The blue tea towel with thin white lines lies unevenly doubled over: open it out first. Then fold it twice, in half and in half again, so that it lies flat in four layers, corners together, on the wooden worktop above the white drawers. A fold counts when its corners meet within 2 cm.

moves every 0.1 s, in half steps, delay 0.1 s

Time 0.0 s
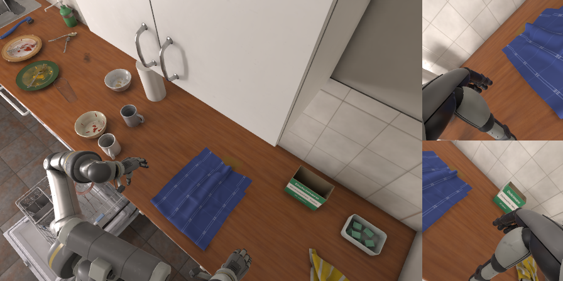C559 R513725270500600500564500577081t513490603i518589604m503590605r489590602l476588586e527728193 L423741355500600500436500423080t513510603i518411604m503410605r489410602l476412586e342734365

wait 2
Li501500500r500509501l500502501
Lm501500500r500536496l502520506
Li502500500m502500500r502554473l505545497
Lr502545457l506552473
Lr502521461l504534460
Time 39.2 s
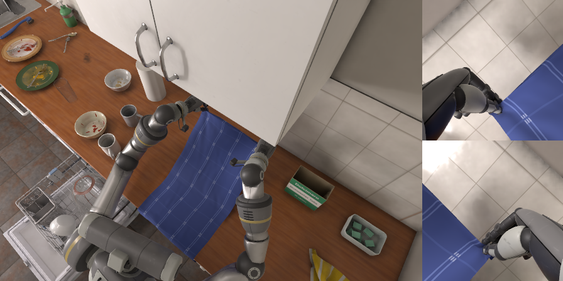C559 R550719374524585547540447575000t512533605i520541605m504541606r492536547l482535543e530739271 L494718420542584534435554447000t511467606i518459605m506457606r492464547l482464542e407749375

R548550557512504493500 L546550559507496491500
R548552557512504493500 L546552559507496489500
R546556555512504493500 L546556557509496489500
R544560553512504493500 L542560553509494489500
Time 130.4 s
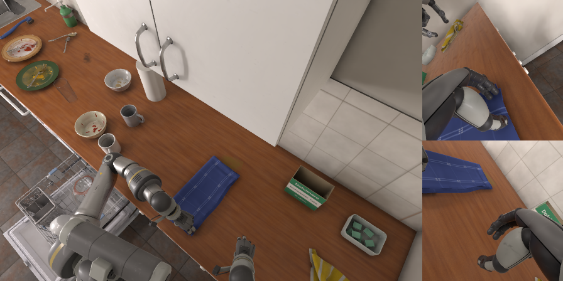C559 R522751283500600500525500597036t512515604i520563605m505564605r492534555l482533550e526739189 L469776309495600503413494550036t512485605i520437606m505437605r492467555l482467550e394748371

hold
Lm500498501
L500508500
Li501498500
hold
L500506500
hold
L500508500
Li500497500m500497501
hold
hold
Li500497500
hold
hold
Lm500497500
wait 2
L500492500m500497501
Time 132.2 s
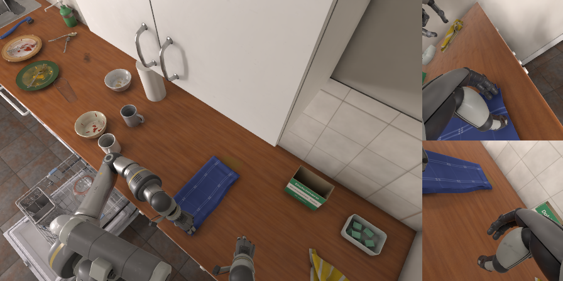C559 R522751283500600500525500597036t512515604i520563605m505564605r492534555l482533550e526739189 L469776309495600503413494550036t512485605i520436605m505436605r492467555l482467550e394747371

L500484502502498504500i501498500
L498478502m500499500
L496476504i500502500m500502500
L493480509
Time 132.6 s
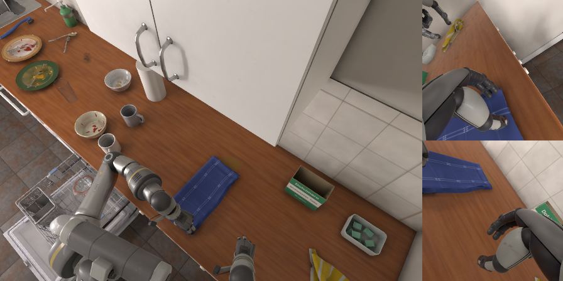C559 R522751283500600500525500597036t512515604i520563605m505564605r492534555l482533550e526739190 L469773309493600504413492549038t512485605i520434605m505434606r492467555l482467550e395745371

L489484513m500502500
L485484515
L485488515
L491494511
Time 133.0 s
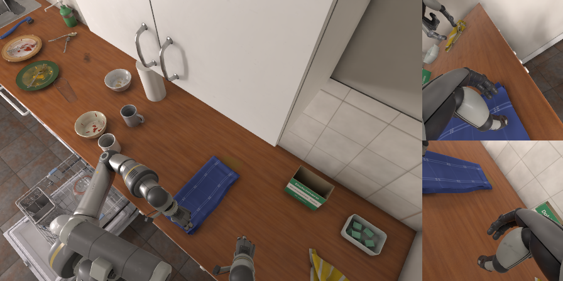C559 R522751283500600500525500597036t512515604i520563605m505564605r492534555l482533550e526739189 L466768312493600504413492549036t512485605i520436605m505436606r492467555l482467550e392743372

hold
hold
hold
L502512498496500494500t500497500i500502500m500502500
L504524498493500490500t500494500i500505500m500506500
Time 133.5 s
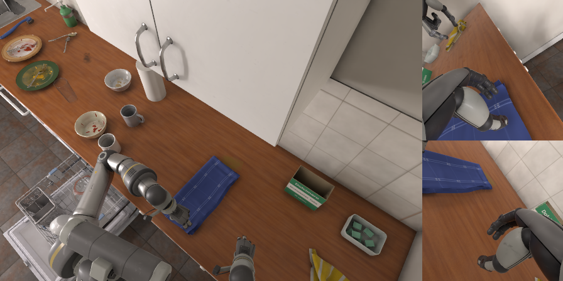C559 R522751283500600500525500597036t512515604i520563605m505564605r492534555l482533550e526739189 L465768313493600504413492549036t512485605i520436605m505436606r492467555l482467550e390743372

L504526496493500488500
L507522491495500490500t500494500i500505500m500506500
L513516487t500495500i500505500m500505500
L517512485500500498500t500498499i500501500m500501499
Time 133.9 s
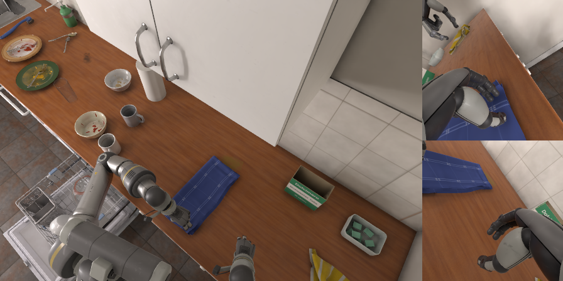C559 R522751283500600500525500597036t512515604i520563605m505564605r492534555l482533550e526739189 L466773312501600499413501549025t512480605i520441605m505442606r492467555l482467550e387749372

L519510485t501493498i500503499m500503498r500499499l501500499
L519506485t500499500i500502500m500501500r500499500l501500500
L513506489e516496497
L506508498r500500501
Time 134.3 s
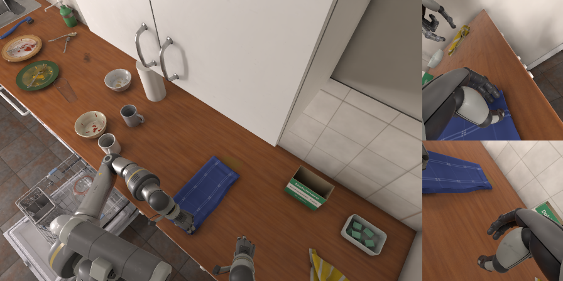C559 R522751283500600500525500597036t512515604i520563605m505564605r492534555l482533550e526739190 L470775309501600499413502549017t513475604i520444605m505445604r492466555l482467550e393750371

L500506500t500496499i500501500m500502500
Lt501490497i499504499m500504498r500500498l500500498
Lt500492498
Lt500496499i500502499m500502499
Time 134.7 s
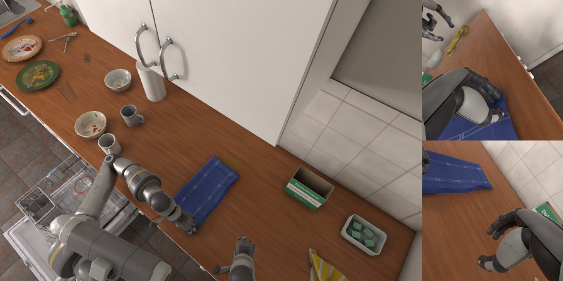C559 R522751283500600500525500597036t512515604i520563605m505564605r492534555l482533550e526739189 L471776308501600499413502549013t513472604i520447605m505447605r492466555l482467550e393750371

L500500500t500502501i500499500m500499501r500500498l500500498
Lt500504501r500500498l500500498
L500502500l500500499
L500506500
L500506500r500500501l500500501
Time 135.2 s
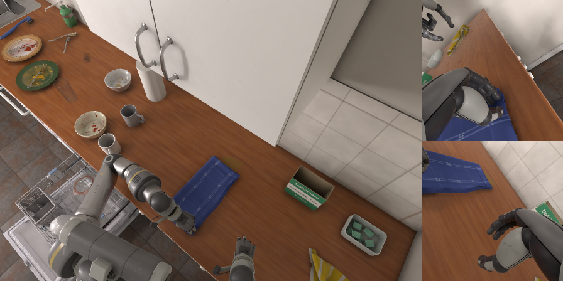C559 R522751283500600500525500597036t512515604i520563605m505564605r492534555l482533550e526739189 L471776308502600499413502549010t513471603i519448604m505448605r492466552l482467547e393750371

L500506500t500502501
Li501499501r500500502l500500501
L500506500l500500501
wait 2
L500496500r500500501
L500490500l500500501
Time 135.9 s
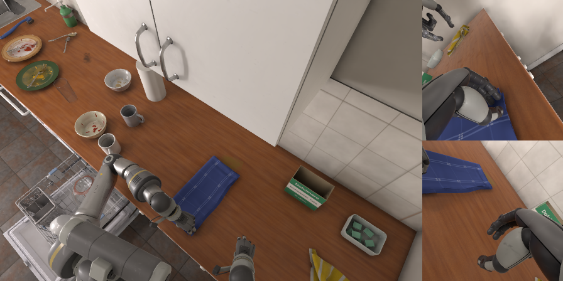C559 R522751283500600500525500597036t512515604i520563605m505564605r492534555l482533550e526739189 L471776308502600499413502549010t513471604i520448605m505448604r492466554l482467548e393750371

L502486500
L502484500
L502482500t500503500i500499500m500498500r500500501
L504482498t500504500l501501501
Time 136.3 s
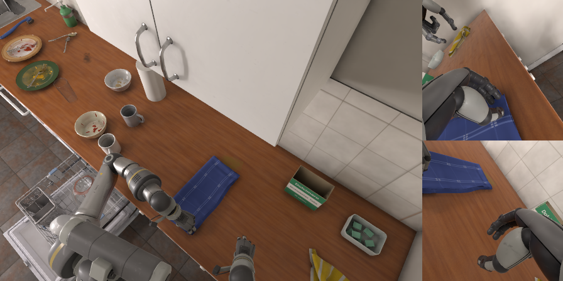C559 R522751283500600500525500597036t512515604i520563605m505564605r492534555l482533550e526739189 L471774308501600499413502549012t513472604i520447605m505448605r492466555l482467549e394749371

Li500499500
hold
hold
L500484500t500502500i500497500m500497500
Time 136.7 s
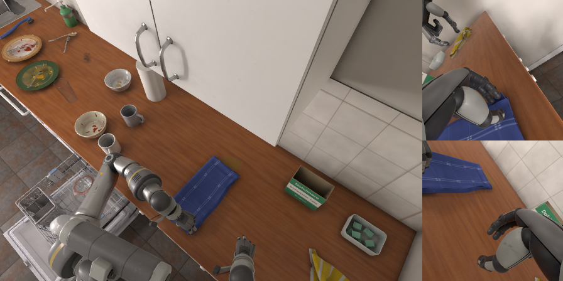C559 R522751283500600500525500597036t512515604i520563605m505564605r492534555l482533550e526739189 L472771308501600499413502549017t513476604i520446605m505446605r492466555l482468550e395747371

L498466502t500506500i500494500m500494500
L496446506t500509500i500491500m500491500
L493430515t500511500i500489500m500489500
L484426529500496500500t500512500i500488500m500489500
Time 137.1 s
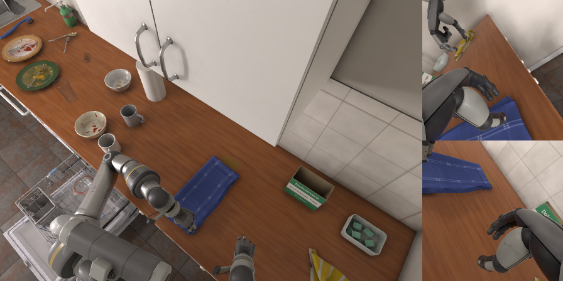C559 R522751283500600500525500597036t512515604i520563605m505564605r492534555l482533550e526739189 L471762309501600499413502549031t513482604i520439605m505439605r492466555l482468550e395744371

L473428546500492498500t500512500i500488500m500489500
L464438559498486498500t500512500i500489500m500489500e438472509
L457448567498484498500t500511500i500490500m500489500
L455456571500484500500
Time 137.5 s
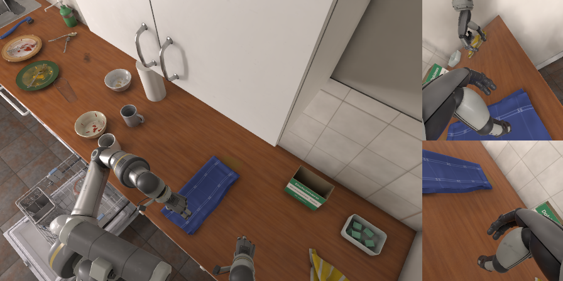C559 R522751283500600500525500597036t512515604i520563605m505564605r492534555l482533550e526739189 L466749318503600499410503543056t513495604i520426606m505427605r492466555l482468550e386736372

L455460573500482500500
L455464575500482500500
L455468575500484500500
L459474571500486500500e441494492
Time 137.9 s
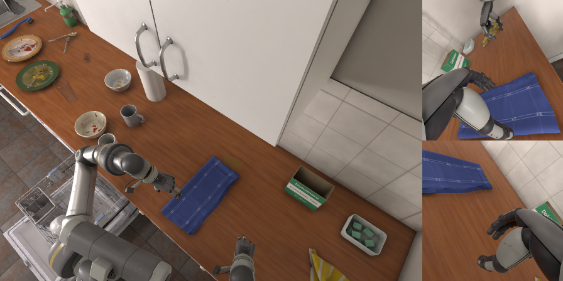C559 R522751283500600500525500597036t512515604i520563605m505564605r492534555l482533550e526739189 L455738336504600499405504529070t513502604i520420606m505419605r492466555l482468550e371735373

L464482563500486500500
L473488546500490500500
L482494531500494502500
L493498517
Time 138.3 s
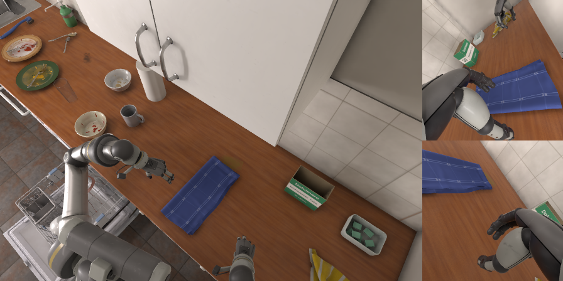C559 R522751283500600500525500597036t512515604i520563605m505564605r492534555l482533550e526739189 L448735348504600499402504521070t513502604i520420606m505419605r492466555l482468550e360735371

L498498504502498500500
hold
hold
hold
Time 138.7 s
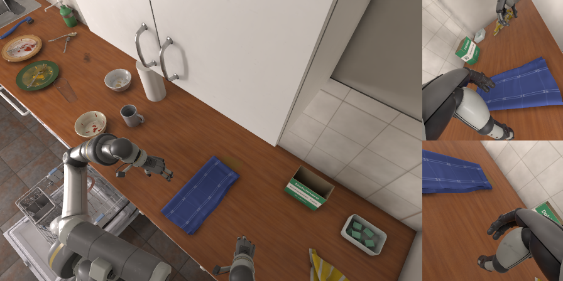C559 R522751283500600500525500597036t512515604i520563605m505564605r492534555l482533550e526739189 L447734350504600500402504520070t513502604i520420606m505419605r492466555l482468550e359735371

L500500500
hold
hold
hold
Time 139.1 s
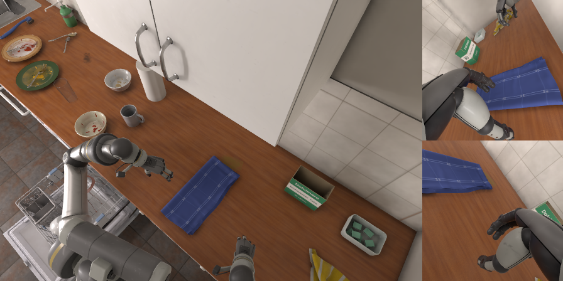C559 R522751283500600500525500597036t512515604i520563605m505564605r492534555l482533550e526739189 L447734350504600500402504520070t513502604i520420606m505419605r492466555l482468550e359735371

hold
hold
hold
hold
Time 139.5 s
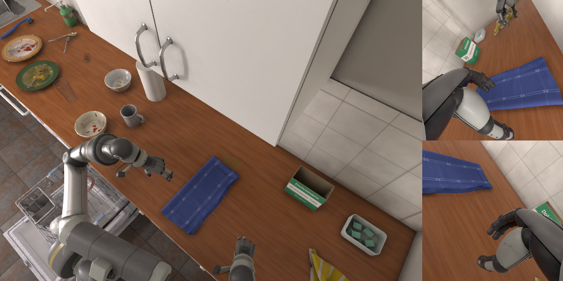C559 R522751283500600500525500597036t512515604i520563605m505564605r492534555l482533550e526739189 L447735350504600500402504520070t513502604i520420606m505419605r492466555l482468550e359735371

done
